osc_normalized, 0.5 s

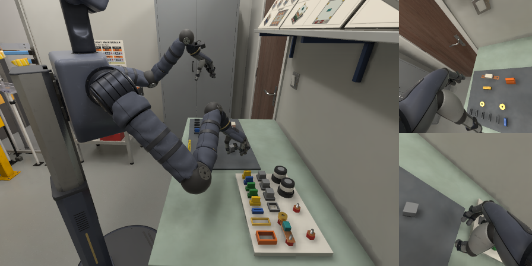R 515 -285 84, 0 0 -100, 77 -64 0, 40, tips 15 19 125, 24 74 126, 6 74 125, -10 40 66, -21 39 60. L 615 70 340, 0 0 -100, -100 0 0, 96, tips 15 12 123, 21 -106 124, 4 -106 125, -13 -107 122, -28 -104 102. Base. Camera -74 -816 572, 53 72 -45, 81 -59 0

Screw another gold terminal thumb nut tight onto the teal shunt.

[0.062, 0.718, -0.015, -0.002, -0.007, 0.257, 0.16, 0.000, 0.000, 0.000, 0.000, 0.000, 0.000, 0.000, 0.000, 0.000, 0.000, 0.000, 0.000, 0.000, 0.000, 0.000, 0.000, 0.000, 0.000, 0.000, 0.000, 0.000, -1.00, 0.000, 0.000, 0.000, 0.000, 0.000, 0.000, 0.000, 0.000, 0.000, 0.000, 0.000, 0.000, 0.000, 0.000, 0.000, 0.000, 0.000, 0.000]
